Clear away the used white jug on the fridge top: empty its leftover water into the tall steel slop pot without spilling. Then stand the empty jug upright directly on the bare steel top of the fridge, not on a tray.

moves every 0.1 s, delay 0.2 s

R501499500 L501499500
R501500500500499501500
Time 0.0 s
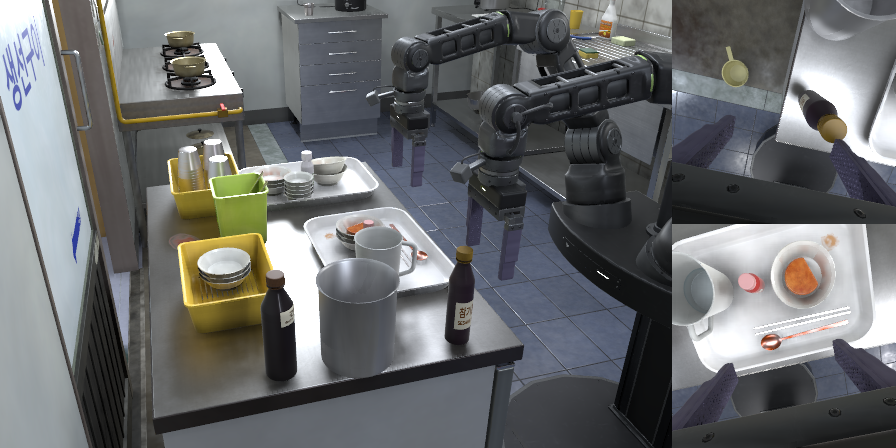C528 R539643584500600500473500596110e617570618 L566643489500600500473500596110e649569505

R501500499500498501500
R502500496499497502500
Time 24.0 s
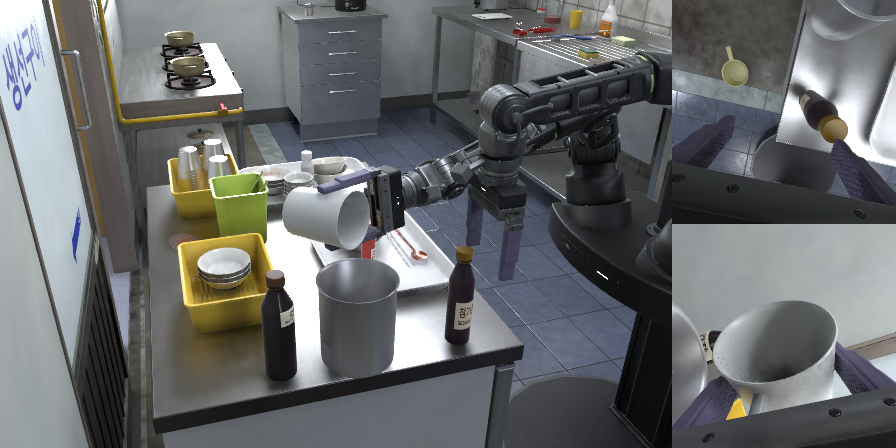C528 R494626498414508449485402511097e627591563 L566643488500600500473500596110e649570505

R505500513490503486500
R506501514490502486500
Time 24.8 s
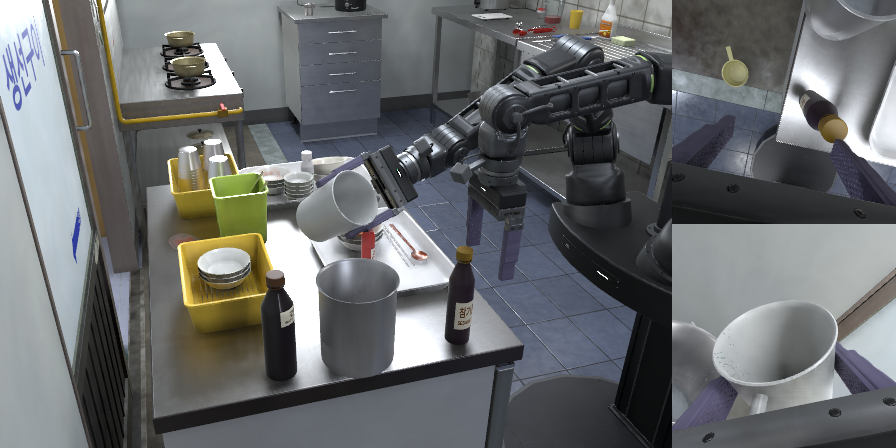C528 R499628509419528449448426542097e623576584 L566643489500600500473500596110e649570505

R515504512489501487500
R515505511489501488500
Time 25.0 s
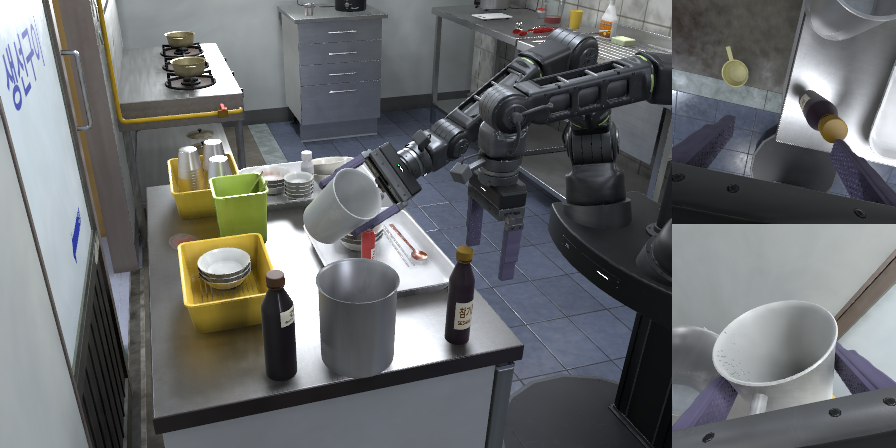C528 R501629511420531448443433548097e622575587 L566643489500600500473500596110e649570505

R515506510490501488500
R516507509490500488500
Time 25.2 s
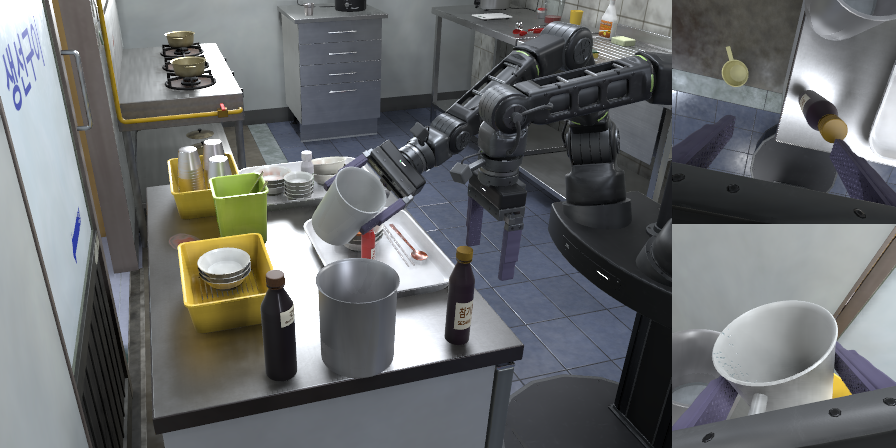C528 R505630514424535446436446555097e621572596 L566643489500600500473500596110e649570505

R516508508490500489500
R517510506491500489500
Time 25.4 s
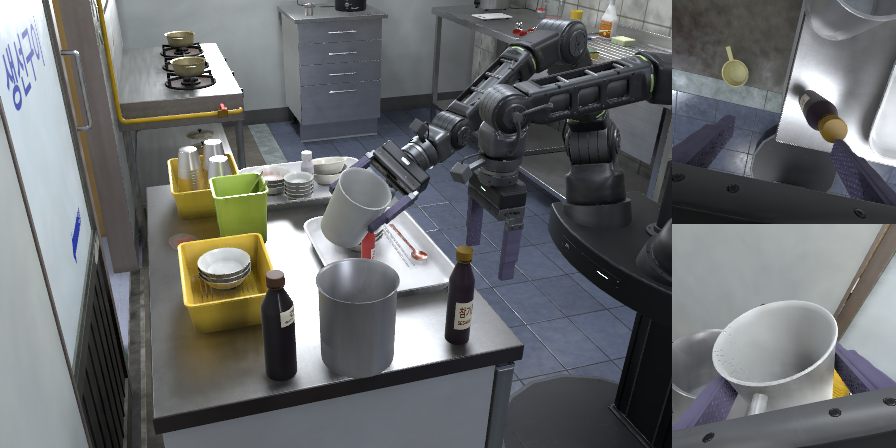C528 R508632516427538444432457560097e620571602 L566643489500600500473500596110e649570505

R517511504491499490500
R516511503492499491500
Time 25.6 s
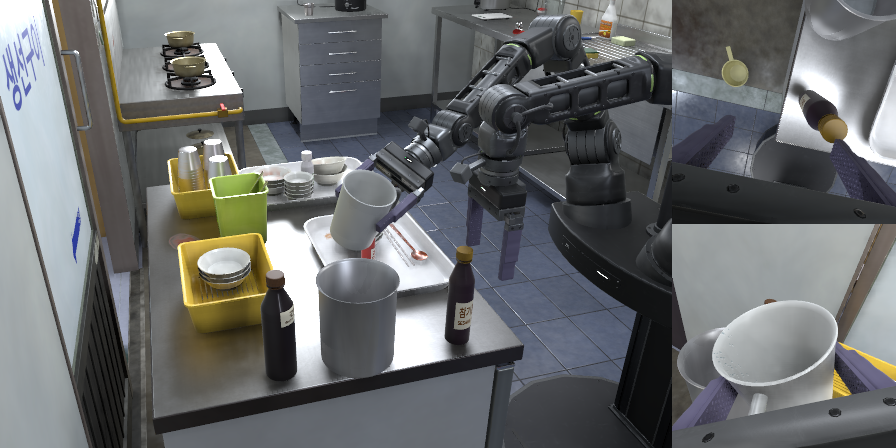C528 R511634518430540441429468563097e618570608 L566643489500600500473500596110e649570505

R515511503492499491500
R516512502493499492500
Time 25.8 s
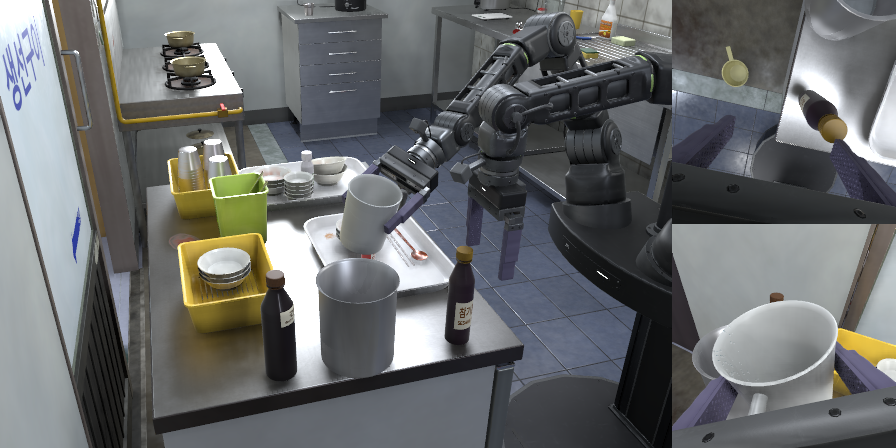C528 R515637519433541438427478564097e617571613 L566643489500600500473500596110e649570505

R516512501494499494500
R516513499495498494500
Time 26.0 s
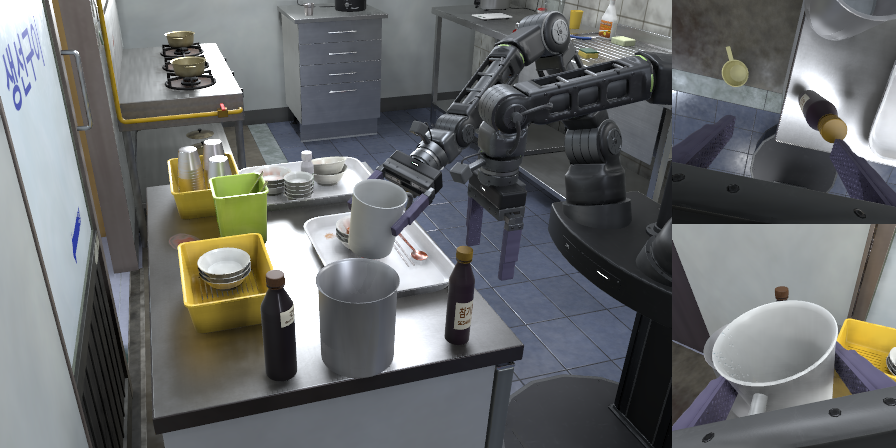C528 R518639519436542435425486565097e615572617 L566643489500600500473500596110e649570505

R515514498496498495500
R513514497497499496500
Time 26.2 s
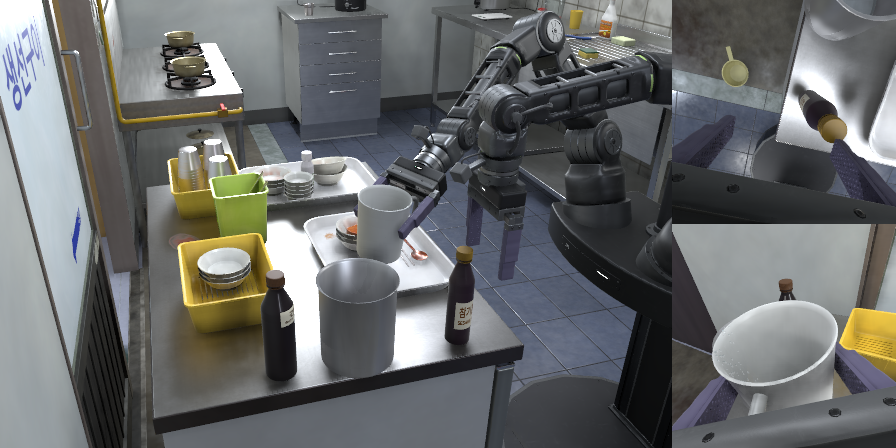C528 R521642519439542433424493565097e614573619 L566643489500600500473500596110e649570505

R513514496498499497500
R512514496499498499500
